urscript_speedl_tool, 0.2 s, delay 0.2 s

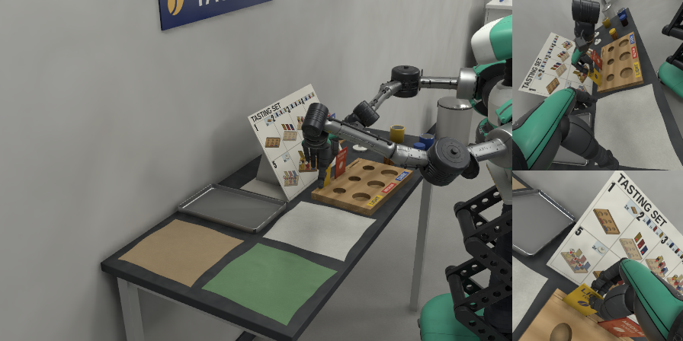R 200 745 1655, -9 99 6, -83 -11 54, 0, tips 15 38 124, 23 52 125, 6 51 125, -10 43 56, -22 41 51. L 160 654 1374, 0 100 0, -16 0 -99, 96, tips 15 12 123, 21 -106 124, 4 -106 125, -13 -107 122, -28 -104 102. Base. Camera 1676, -1 42 91, 100 3 0

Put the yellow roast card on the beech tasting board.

speedl(in_tool([0.003, 0.000, 0.008, 0.00, 0.00, 0.00]), a=5) # right
rq_move(255) # right
set_thumb([-0.005, 0.002, 0.000]) # right
set_index([0.002, 0.005, 0.003]) # right
set_middle([0.000, 0.000, 0.000]) # right
set_ring([0.000, 0.000, 0.000]) # right
set_little([0.000, 0.000, 0.000]) # right
speedl(in_tool([0.000, 0.000, 0.000, 0.00, 0.00, 0.00]), a=5) # left
rq_move(0) # left
set_thumb([0.000, 0.000, 0.000]) # left
set_index([0.000, 0.000, 0.000]) # left
set_middle([0.000, 0.000, 0.000]) # left
set_ring([0.000, 0.000, 0.000]) # left
set_little([0.000, 0.000, 0.000]) # left
set_base([0.000, 0.000, 0.00])
